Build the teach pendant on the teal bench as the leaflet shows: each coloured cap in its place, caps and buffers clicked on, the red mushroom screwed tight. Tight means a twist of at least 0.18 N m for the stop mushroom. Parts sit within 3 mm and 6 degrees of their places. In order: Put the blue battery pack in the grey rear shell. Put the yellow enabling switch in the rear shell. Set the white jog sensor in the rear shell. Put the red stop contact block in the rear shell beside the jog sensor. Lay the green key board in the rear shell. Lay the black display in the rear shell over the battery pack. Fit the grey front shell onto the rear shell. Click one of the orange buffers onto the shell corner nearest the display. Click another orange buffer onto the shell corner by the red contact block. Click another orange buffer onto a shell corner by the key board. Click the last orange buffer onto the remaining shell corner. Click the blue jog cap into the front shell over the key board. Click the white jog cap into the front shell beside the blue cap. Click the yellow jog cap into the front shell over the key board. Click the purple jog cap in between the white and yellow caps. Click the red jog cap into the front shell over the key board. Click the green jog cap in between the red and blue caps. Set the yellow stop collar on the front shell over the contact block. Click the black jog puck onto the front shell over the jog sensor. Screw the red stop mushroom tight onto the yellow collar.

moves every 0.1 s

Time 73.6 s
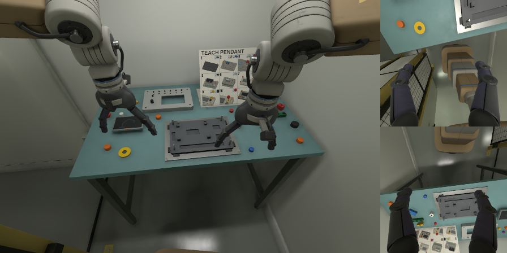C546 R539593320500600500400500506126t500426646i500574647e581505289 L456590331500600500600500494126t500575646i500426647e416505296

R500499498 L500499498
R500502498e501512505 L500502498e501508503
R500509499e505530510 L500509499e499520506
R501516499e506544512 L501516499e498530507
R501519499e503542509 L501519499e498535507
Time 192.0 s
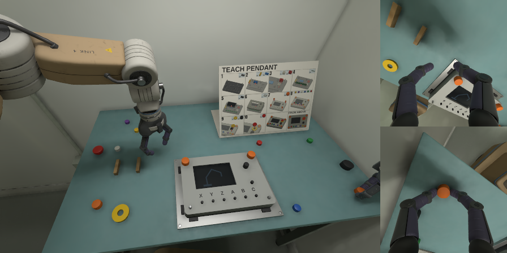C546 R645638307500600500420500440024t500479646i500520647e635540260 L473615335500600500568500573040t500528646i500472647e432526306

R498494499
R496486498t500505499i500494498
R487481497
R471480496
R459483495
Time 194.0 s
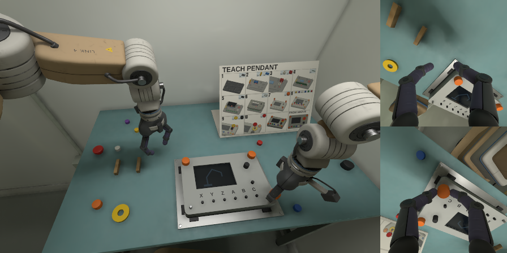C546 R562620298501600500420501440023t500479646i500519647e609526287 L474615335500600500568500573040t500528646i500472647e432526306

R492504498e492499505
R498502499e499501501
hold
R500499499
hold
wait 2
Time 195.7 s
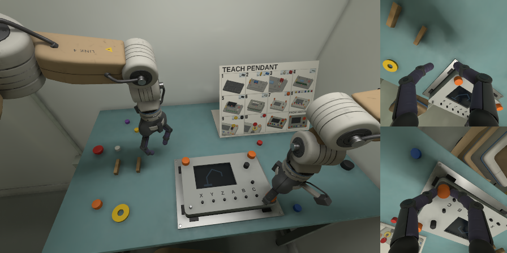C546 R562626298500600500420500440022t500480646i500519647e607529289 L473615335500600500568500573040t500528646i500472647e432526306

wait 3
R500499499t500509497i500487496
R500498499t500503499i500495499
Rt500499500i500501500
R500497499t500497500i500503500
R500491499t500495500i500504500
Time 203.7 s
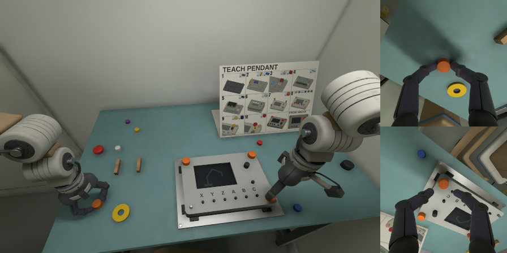C546 R562615298500600500420500440040t500472646i500528647e609522286 L426638296500600500562500579025t500521646i500480647e382539288

L502494499t500498499i500505498
L504486499t500496499i500507498
L513481498t500495499i500506499
L528480497500499500500
L542483495499498500500
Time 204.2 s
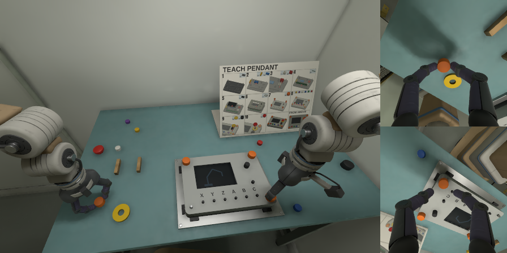C546 R562615298500600500420500440040t500472646i500528647e609522286 L433631296500600501562499579024t500521646i500480647e387535292

L549486495
L551489495500498500500e552489527
L552489495
L553489495500498500500
L551490494
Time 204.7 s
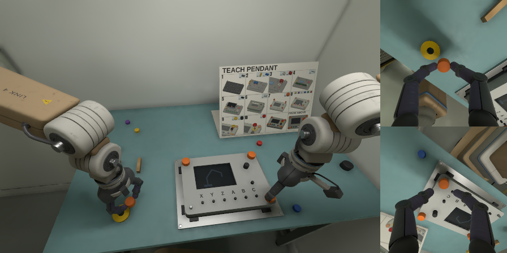C546 R562616298500600500420500440040t500472646i500528647e608522287 L459626294499600500559500581023t500521646i500480647e414531305

L552490495500498499500
L551490495500498499500
L551490495
L550489495500499499500e547492494
L549491495500498499500e546486490
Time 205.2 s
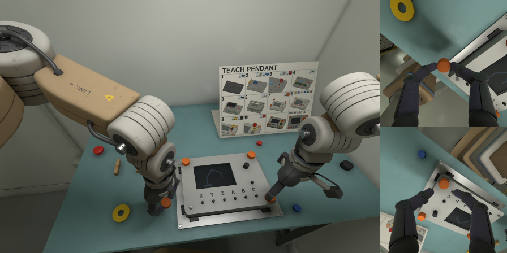C546 R562616298500600500420500440040t500472646i500528647e608522286 L486621292500600500557500582023t500521646i500480647e441528306

L545494495e542489488
L535498496501499499500
L519504498
L505506499
hold
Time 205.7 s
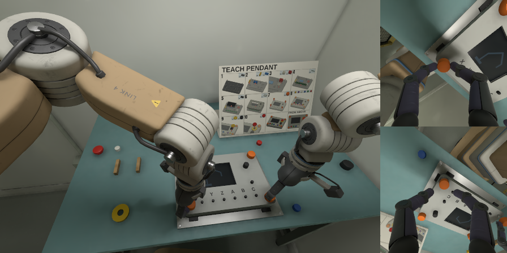C546 R562615298500600500420500440040t500472646i500528647e608522287 L501621291500600500555500583023t500521646i500480647e455526302

hold
hold
hold
hold
hold
L497499500
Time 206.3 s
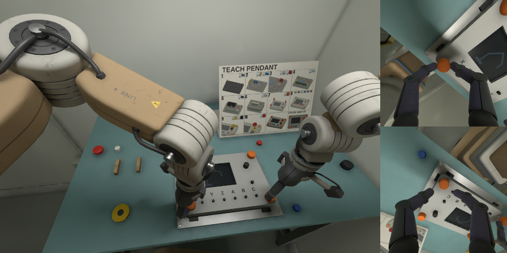C546 R562615298500600500420500440040t500472646i500528647e608522286 L501622291500600500555499583024t500521646i500480647e455526302

hold
L498499499
hold
hold
L499501499t500495499i500509497
L500504500t500491497i500514495
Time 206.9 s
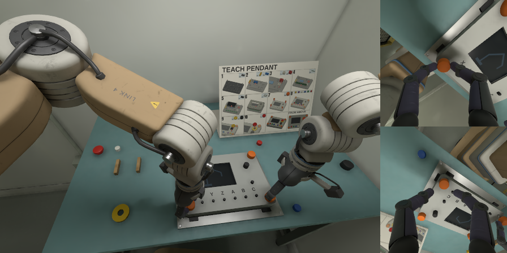C546 R562615298500600500420500440040t500472646i500528647e608522286 L501622291500600500555500583023t500521646i500481647e455527302

L500507500t500488496i500518493
L500507499
L499507498
L499505499
L499503499
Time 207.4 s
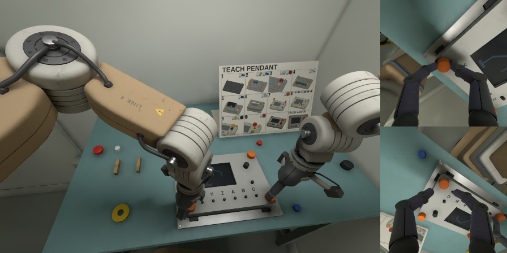C546 R562615298500600500420500440040t500472646i500528647e608522286 L501626291500600500555500583022t500520646i500481647e456530302

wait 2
L498499499t500491497i500513495
L498498499t500497499i500505499
Lt500501500i500499500
L499497499t500503500i500497500
L500491500t500505500i500495500
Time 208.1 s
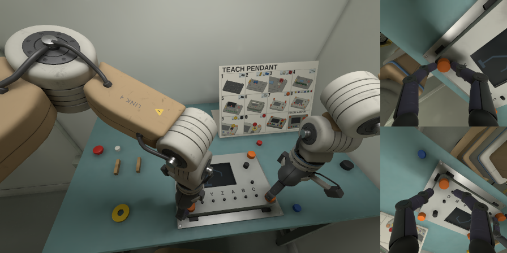C546 R562615298500600500420500440040t500472646i500528647e608522286 L501626291500600500555500583027t500523646i500479647e456529302

L501485502t500508500i500491500
L506487510t500505500i500494500
L510494516
L508502514
L504507507
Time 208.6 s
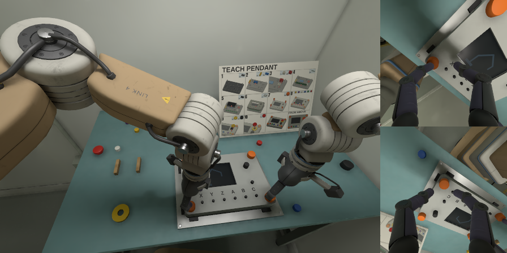C546 R562615298500600500420500440040t500472646i500528647e608522286 L505623297500600500555500583041t500529646i500471647e457527302

L500509501
L499512499
L499512500
L500509500i500501503
L499501499
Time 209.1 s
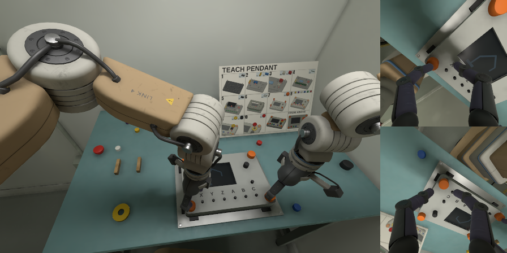C546 R562615299500600500420500440040t500472646i500528647e608522287 L505624297499600499555502583040t500529646i500471644e458529302

L498493497502499499500i500501504
L492494488i500501503
L488498480
L489507483i500500499
L494514492
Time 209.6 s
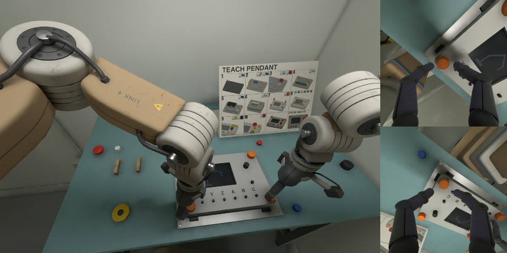C546 R562615298500600500420500440040t500472646i500528647e608522287 L501624291500600500554500584039t500529646i500472647e456528303

L498511498
L500504499
L499500499
hold
Lt500495500i500505500
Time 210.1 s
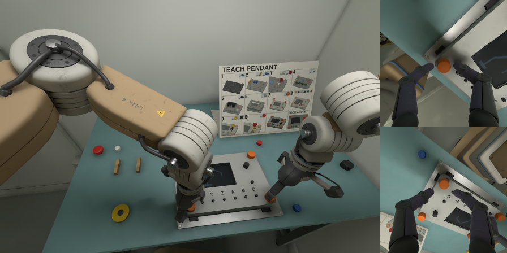C546 R562615298500600500420500440040t500472646i500528647e608522286 L501627291500600500554500584040t500528646i500472647e456531303

hold
Lt500495500i500505500
Lt500495500i500505500
Lt500495500i500505500
Lt500497500i500505500
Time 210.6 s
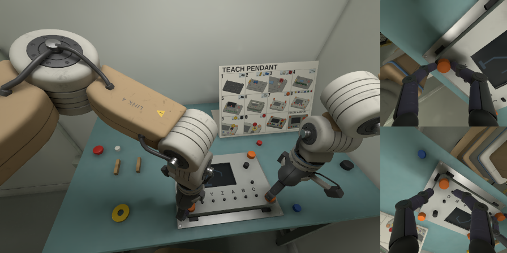C546 R562615298500600500420500440040t500472646i500528647e608522286 L501627291500600500554500584025t500521647i500480647e456531303

Lt500500499i500505500
Lt500496499i500504499
Lt500491497i500510496
Lt500487496i500515494
Lt500487496i500515494
L499497499i500515494
L499496499
L499496499i500516494
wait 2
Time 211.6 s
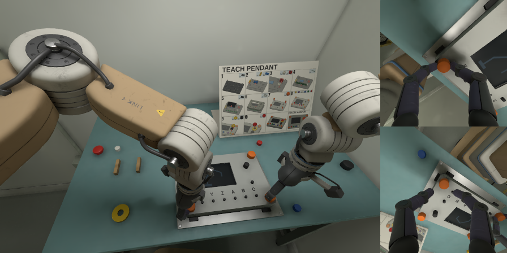C546 R562615298500600500420500440040t500472646i500528647e608522286 L501626291500600500555500584022t500520646i500481646e456530302

R507502497t500502500i500496499 L499498499t500494498i500508497
R517506496t500505499i500491498 Lt500501500i500501500
R528510494t500502500i500497499 Lt500502500i500498500
R535512492t500505499i500492498 L499496499t500504500i500496500
R538514492t500499501i500503501 L498489500t500508500i500492500
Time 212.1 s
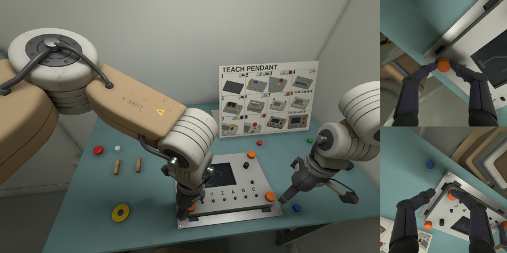C546 R573620296500600500420500440030t500476645i500522645e618526280 L501626291500600500555500584027t500523647i500478647e456530303

R536513493e526510477 L496481502
R528509494 L489475512t500504500
R517505496 L481473523499500500500
R507502497 L475474531e471479502
L474478533499500500500
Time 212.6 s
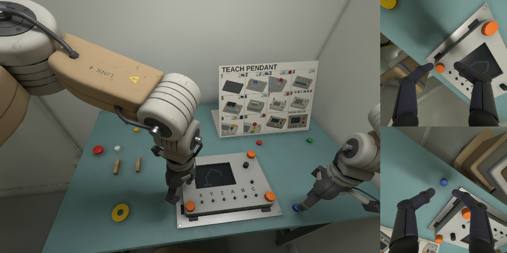C546 R586624294500600500420500440034t500474646i500525646e627529272 L494614300500600499554500584041t500529647i500472647e445521304

L479484527
L486489518499500501500
L493495508
L497497502500500500500
hold
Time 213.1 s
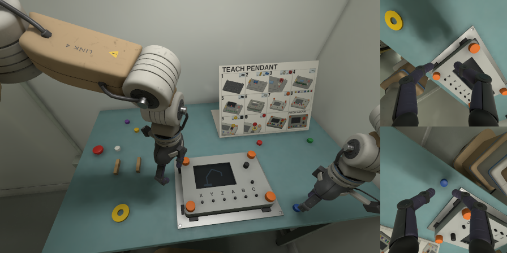C546 R586624294500600500420500440034t500474646i500525646e627529272 L488609309500600498555502584041t500529647i500472647e439517303

hold
hold
hold
R499507499
R499516499
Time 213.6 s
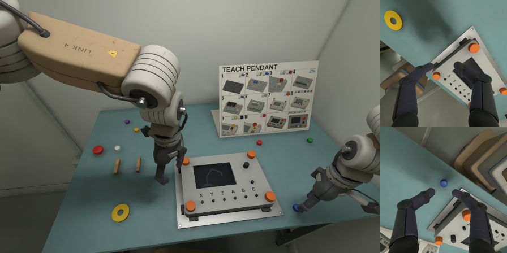C546 R586627294500600500420500440034t500474646i500525646e627530272 L488609309500600498555501584041t500529647i500472647e439517304

R499522499
R499524499
R498521500
R498515499
R499507499
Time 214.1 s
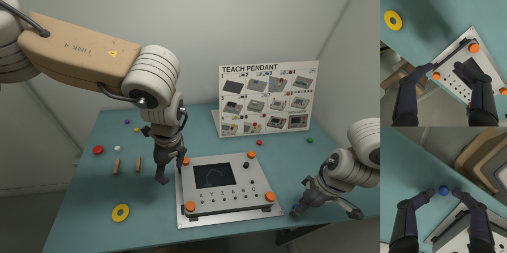C546 R586638294500600500420500440034t500474646i500525646e625537275 L488609309500600498555501584041t500529647i500472647e439517303

hold
hold
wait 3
R498498499
hold
hold
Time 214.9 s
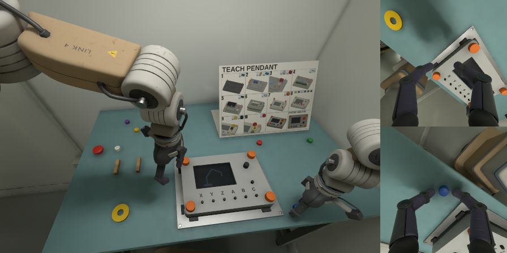C546 R586638294500600500420500440034t500474646i500525646e625538275 L488609309500600498555501584041t500529647i500472647e439517303

hold
Rt500506500i500495500
R499499499
Rt500506500i500495500
Rt500506500i500495500
Rt500506500i500495500
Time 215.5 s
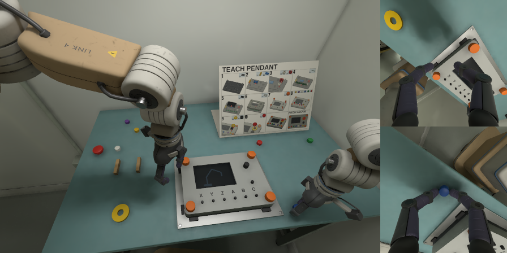C546 R586638294500600500420500440020t500483646i500519647e625538275 L488609309500600498555501584041t500529647i500472647e439517303

Rt500506500i500495500
Rt500502499i500496499
Rt500502498i500495498
R499494499
R499485499
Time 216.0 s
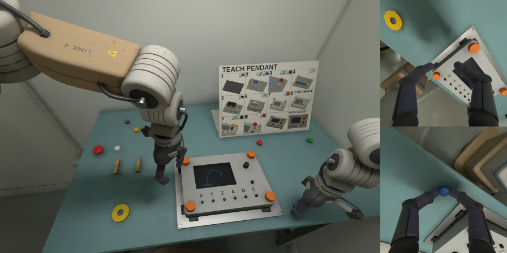C546 R586637294500600500420500440018t500483646i500518647e625537275 L488609309500600498555501584041t500529647i500472647e439517303

R494474499t500503499i500497499e497483501
R486467499e493478505
R475467500500499500500e485478512
R463470500499497500500
R453477501499495500500
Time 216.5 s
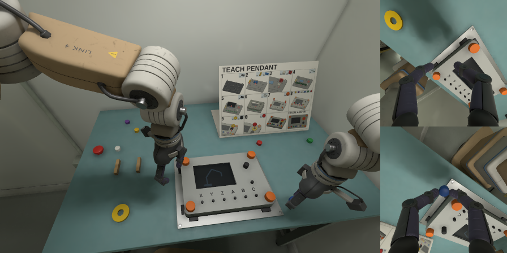C546 R573622295500600500422500438018t500483646i500518647e620527279 L488610309500600498555502584041t500529647i500472647e439518304

R447485501500495500500
R447492501500495500500
R446496501500495500500
R446498501500496500500e449497522
R445499501500496501500
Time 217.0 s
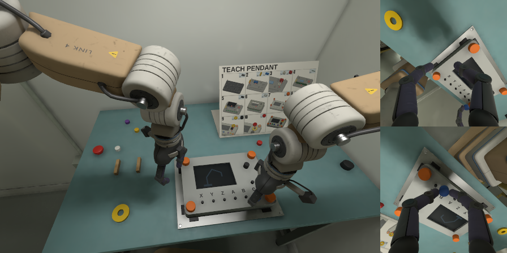C546 R546619296501600500427501431018t500483646i500518647e595524293 L488609309500600498555502584041t500529647i500472647e439517303

R446500501500495501500
R450502500500495501500
R462504500
R479507500
R492507499500499500500
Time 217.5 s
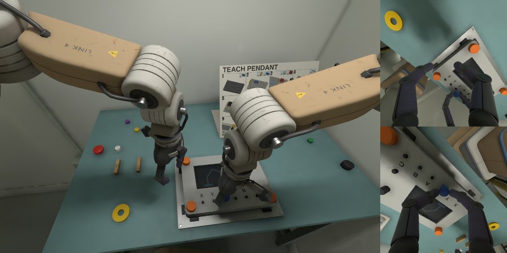C546 R527622296500600500431500428018t500483646i500518647e574526298 L489609309500600498555501584041t500529647i500472647e440517303

hold
R500500499501500501500
hold
hold
R501499499t500506498i500492497
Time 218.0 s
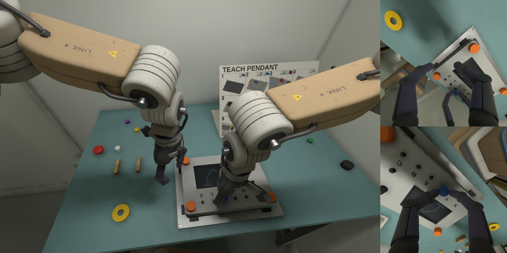C546 R527622296500600501431500427018t500483646i500518647e573527298 L488609309500600498555501584041t500529647i500472647e440517303

R502500500t500509497i500486495
R502502500t500511496i500484494
R502503500i500484494
R502506500
R501508499
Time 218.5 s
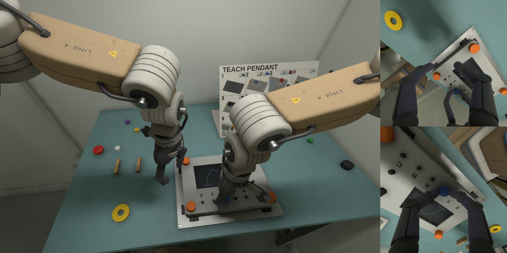C546 R528625297500600500431500427016t500484646i500517646e574529298 L488609309500600498555501584041t500529647i500472647e440517303

R500505499
R500501499
hold
hold
R500499499
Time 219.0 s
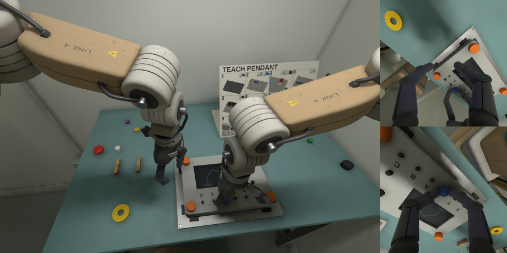C546 R528626297500600500431500427016t500484646i500517646e574530298 L488609309500600498555501584041t500529647i500472647e440517303

hold
R501499499
hold
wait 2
Rt500505498i500492497
Rt500499500i500499500
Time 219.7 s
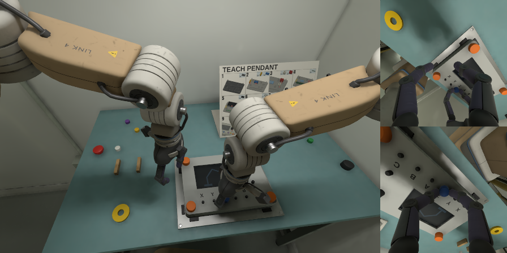C546 R528626297500600500431500427017t500484646i500518646e574530298 L488609309500600498555501584041t500529647i500472647e440517303

R500498498t500498500i500502500
R500497499t500496500i500504500
R501492500t500492500i500507500
R503487502t500492500
R508489507t500495500i500503500
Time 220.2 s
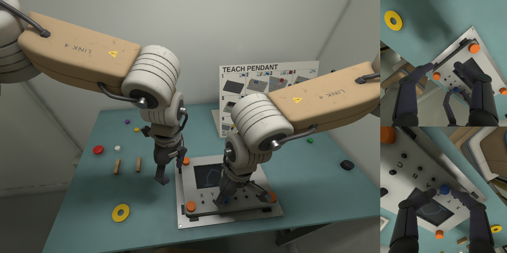C546 R528623297500600501431500427032t500476646i500524647e575528298 L488609309500600498555501584041t500529647i500472647e440517303

R511496512
R508503509
R504508503
R500509499
R501511499500500499500e495504501
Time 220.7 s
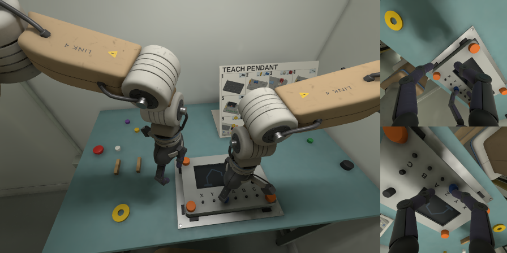C546 R531624301499600500431499427033t500474646i500524645e579529298 L488609309500600498555501584041t500529647i500472647e440517304

Re495504501
R502507501i500503504
R502500500i500503505
R501493499i500503506
R494493492i500503504
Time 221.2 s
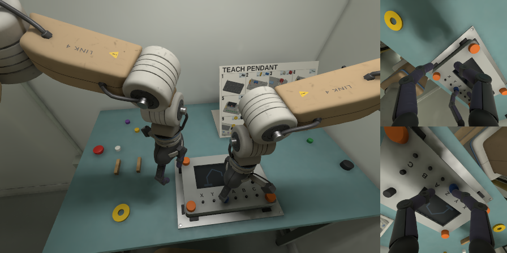C546 R531623301499600499431499427034t500474646i500525647e578528298 L488610309500600498555502584041t500529647i500472647e440518304

R488497484
R489505486i500499499
R495512493i500498498
R499509498
hold
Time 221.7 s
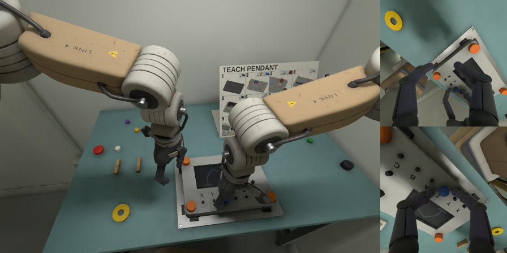C546 R528627297500600500431500427034t500474646i500525647e574530298 L489609309500600498555501584041t500529647i500472647e440517303

hold
hold
hold
R500499499t500505500i500495500
hold
Rt500505500i500495500
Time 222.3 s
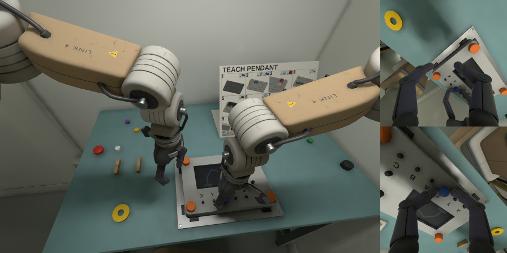C546 R528627297500600500431500427026t500479646i500521647e574530298 L488610309500600498555501584041t500529647i500472647e440517303

Rt500505500i500495500
Rt500505500i500495500
Rt500505500i500499500
Rt500505500
Rt500503499i500493498
Rt500506497i500486495
Rt500510495i500481492
Ri500482493
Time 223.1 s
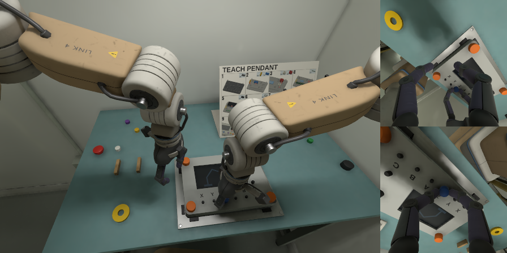C546 R528627297500600500431500427016t500484646i500517646e574530298 L488610309500600498555501584041t500529647i500472647e440517303

R500497499
R500496499
hold
hold
Rt500505498i500491497 L490501505500498500500t500496499i500505499
R500498499t500501500i500499500 L479504513500496500500t500492498i500510498
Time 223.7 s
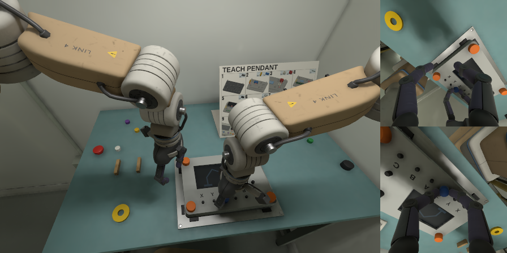C546 R528626297500600500431500427017t500484646i500518647e574530298 L487610310500600498554501584039t500528646i500472647e438518304

Rt500498500i500502500 L468507520500494500500t500496499i500504499
R500496499t500496500i500504500 L461508525501493500500t500494499i500508498
R500486499t500491499i500507499 L457509528501492500500t500502501i500497501
R500476499t500492500 L456509528501491500500
R500473499t500495500i500503500 L455509528501491501500
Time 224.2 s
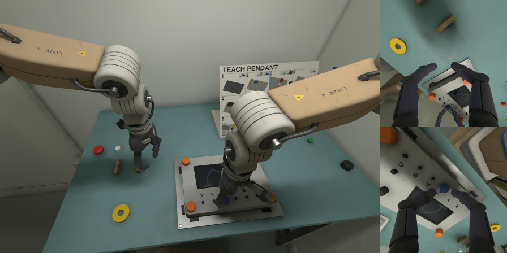C546 R528621297500600500431500427032t500476646i500524646e575527298 L467615323501600499542501591030t500524646i500477646e422521304

R500479499 L457508528501491501500
R501487499 L457509529501491500500
L458509528501492500500
L457509528501492500500e487507498
R500499499 L457508528501491501500
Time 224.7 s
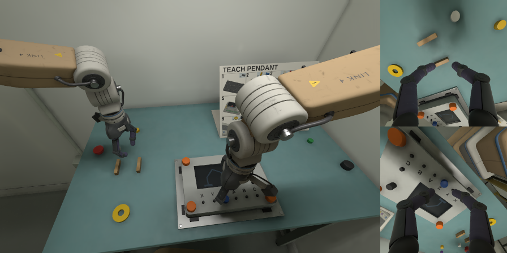C546 R528616297500600500431500427034t500474646i500525647e576523297 L444620339501600499527501596033t500525646i500476647e411525303

L459507528501491501500
L461508526501492501500e497516502
L468506520501494500500e499516502
Re500498500 L479504513501496500500
L491500506501498501500
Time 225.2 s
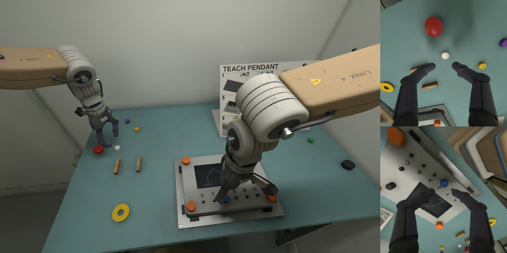C546 R528615297500600500431500427034t500474646i500525647e576522296 L426624351501600499515500599033t500525646i500476647e409531303

hold
hold
hold
hold
hold
L502498497
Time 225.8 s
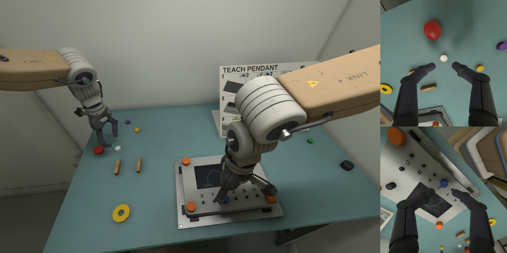C546 R528616297500600500431500427034t500474646i500525647e576522297 L425625352500600500514500599033t500525646i500476647e409531303

R502499498 L503498497
hold
L502498498
hold
hold
L501506498
